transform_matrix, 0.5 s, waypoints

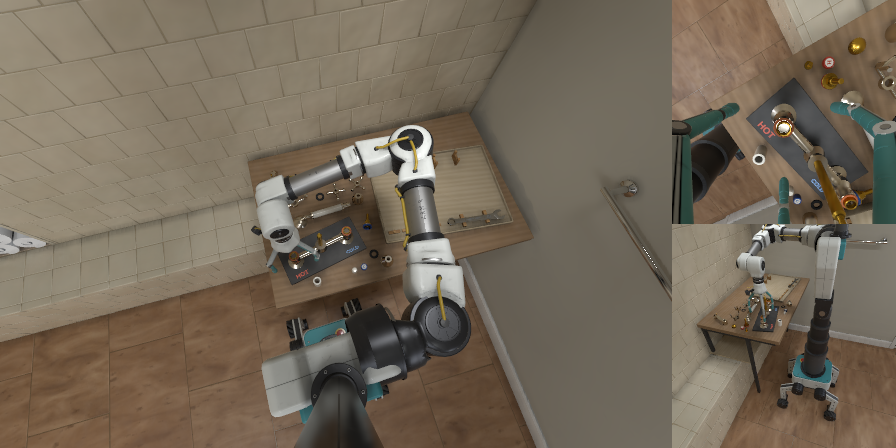R 363 32 878, 0 -1 -100, 49 -87 0, 144, tips 0 -77 200, 69 40 200, -69 40 199. Base. Camera 56 -22 1865, 34 -11 -93, -30 -95 0
matrix: 0.871 0.491 -0.002 0.363 0.491 -0.871 -0.006 0.032 -0.005 0.004 -1.000 0.878; gripper: 0.144; thumb: 0.000 -0.077 0.200; index: 0.069 0.040 0.200; middle: -0.069 0.040 0.199
base: 0.000 0.000 0.000

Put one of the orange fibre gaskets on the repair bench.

gripper: 0.098; thumb: 0.000 -0.053 0.199; index: 0.048 0.028 0.199; middle: -0.047 0.027 0.199
